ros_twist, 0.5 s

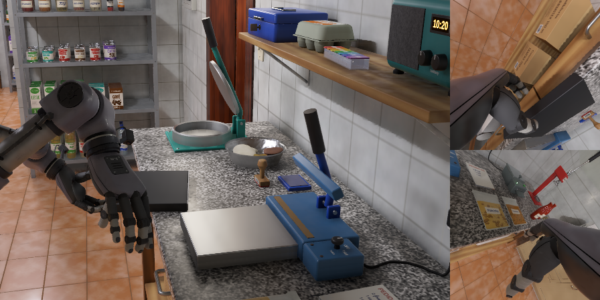R 323 -282 164, -15 -10 -98, 54 -84 0, 96, tips 15 -12 123, 26 105 124, 5 106 125, -16 106 122, -40 102 103. L 308 293 11, 94 -35 0, 0 0 100, 57, tips 15 -11 125, 24 -83 125, 5 -83 125, -14 -83 122, -36 -83 109. Base. Camera 290 -1152 598, 23 92 -31, 97 -24 1

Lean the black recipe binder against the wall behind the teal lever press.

right_twist: {linear: {x: 0.000, y: 0.000, z: 0.000}, angular: {x: 0.00, y: 0.00, z: 0.00}}
right_gripper: {position: 0.096}
right_thumb: {thumb_x: 0.000, thumb_y: 0.000, thumb_z: 0.000}
right_index: {index_x: 0.000, index_y: 0.000, index_z: 0.000}
right_middle: {middle_x: 0.000, middle_y: 0.000, middle_z: 0.000}
right_ring: {ring_x: 0.000, ring_y: 0.000, ring_z: 0.000}
right_little: {little_x: 0.000, little_y: 0.000, little_z: 0.000}
left_twist: {linear: {x: 0.084, y: -0.012, z: 0.001}, angular: {x: 0.00, y: 0.00, z: 0.00}}
left_gripper: {position: 0.049}
left_thumb: {thumb_x: 0.000, thumb_y: -0.009, thumb_z: 0.000}
left_index: {index_x: 0.000, index_y: 0.010, index_z: 0.000}
left_middle: {middle_x: 0.000, middle_y: 0.010, middle_z: 0.000}
left_ring: {ring_x: 0.001, ring_y: 0.009, ring_z: 0.000}
left_little: {little_x: 0.001, little_y: 0.011, little_z: 0.000}
cmd_vel: {linear: {x: 0.000, y: 0.000}, angular: {z: 0.000}}
